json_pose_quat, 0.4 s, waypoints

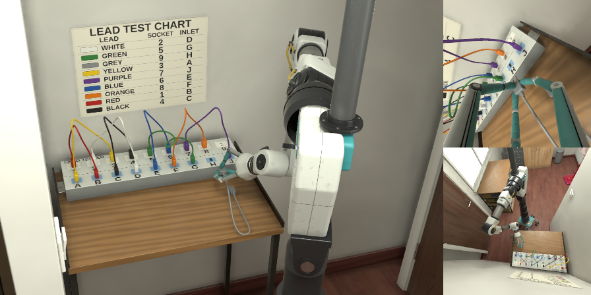R 268 -570 899, 55 -60 -58, -28 52 -81, 16, tips 0 -9 195, 17 5 198, -16 4 198. Base. Camera 100 1110 2116, 8 -83 -56, -99 -12 3
{"arm": {"position": [0.268, -0.570, 0.899], "rotation": [0.199, -0.260, 0.849, -0.414], "gripper": 0.016, "thumb": [0.000, -0.009, 0.195], "index": [0.017, 0.005, 0.198], "middle": [-0.016, 0.004, 0.198]}, "base": [0.000, 0.000, 0.000]}

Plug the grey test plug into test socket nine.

{"arm": {"position": [0.246, -0.545, 0.968], "rotation": [0.285, -0.076, 0.895, -0.334], "gripper": 0.001, "thumb": [0.000, -0.006, 0.194], "index": [-0.007, 0.000, 0.190], "middle": [0.006, -0.002, 0.190]}}
